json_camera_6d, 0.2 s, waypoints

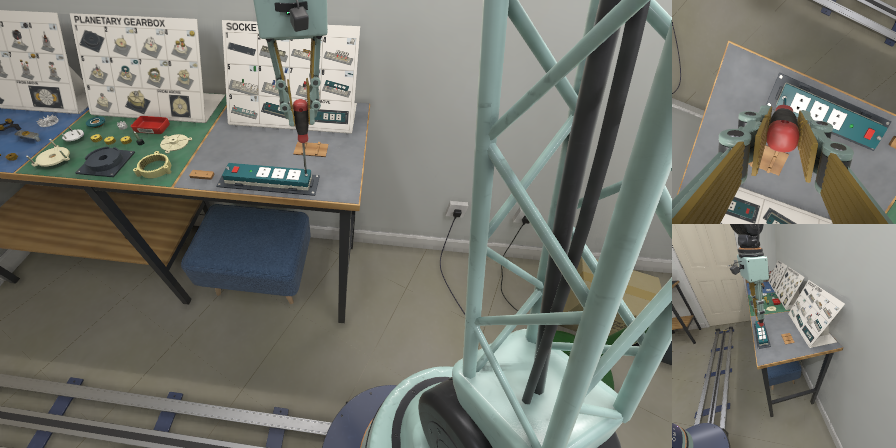R -78 -249 686, 0 64 77, -99 11 -9, 31. Base. Camera 590, 0 -64 -77
{"arm": {"position": [-0.078, -0.249, 0.686], "rotation": [0.143, 0.762, -0.632, -0.990, 0.110, -0.092], "gripper": 0.031}, "base": [0.000, 0.000, 0.000]}

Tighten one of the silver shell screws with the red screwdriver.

{"arm": {"position": [-0.078, -0.249, 0.687], "rotation": [0.497, 0.668, -0.554, -0.868, 0.382, -0.318], "gripper": 0.022}, "base": [0.000, 0.000, 0.000]}
